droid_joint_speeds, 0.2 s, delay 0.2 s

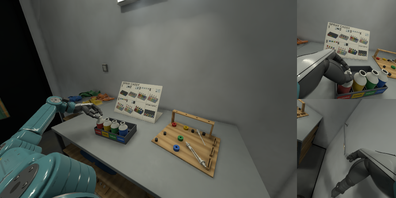R joints 32 88 47 122 104 -115 33, 333 -413 311, 0 0 -100, 100 0 0, 96, tips 15 -12 123, 21 106 124, 4 106 125. L joints 135 128 -87 65 119 -82 -3, 236 703 136, 54 -59 -60, -75 -66 -3, 10, tips 15 -29 124, 16 -64 126, 7 -44 67. Torso joints 181. Base. Head 55 21. Camera 178 76 453, 53 77 -35, 82 -57 0

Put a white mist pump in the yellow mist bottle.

[0.00, 0.00, 0.00, 0.00, 0.00, 0.00, 0.00, 0.00, 0.000, 0.000, 0.000, 0.000, 0.000, 0.000, 0.000, 0.000, 0.000, -0.07, -0.03, 0.10, 0.02, 0.01, -0.03, 0.07, 0.90, 0.000, 0.000, 0.000, 0.000, 0.000, 0.000, -0.005, 0.001, 0.008, 0.000, 0.000, 0.000, 0.00, 0.00, 0.00]
